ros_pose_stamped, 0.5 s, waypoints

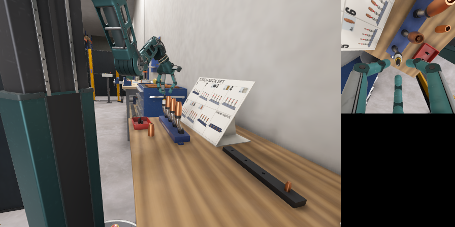R 96 454 185, 0 -1 -100, -77 -64 0, 42, tips 0 -29 152, 25 15 152, -25 15 152. Base. Camera 415 -341 283, -32 91 -26, 94 34 4
pose: {position: {x: 0.0965, y: 0.4545, z: 0.1845}, orientation: {x: 0.906, y: -0.423, z: 0.002, w: 0.003}}
gripper: {position: 0.0418}
thumb: {thumb_x: 0.0000, thumb_y: -0.0292, thumb_z: 0.1519}
index: {index_x: 0.0252, index_y: 0.0145, index_z: 0.1520}
middle: {middle_x: -0.0254, middle_y: 0.0146, middle_z: 0.1525}
base: {forward: 0.0000, left: 0.0000, turn_left: 0.000}

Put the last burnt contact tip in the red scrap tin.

pose: {position: {x: 0.0964, y: 0.4537, z: 0.1612}, orientation: {x: 0.906, y: -0.423, z: 0.001, w: 0.001}}
gripper: {position: 0.0338}
thumb: {thumb_x: 0.0000, thumb_y: -0.0237, thumb_z: 0.1528}
index: {index_x: 0.0200, index_y: 0.0117, index_z: 0.1525}
middle: {middle_x: -0.0214, middle_y: 0.0116, middle_z: 0.1525}
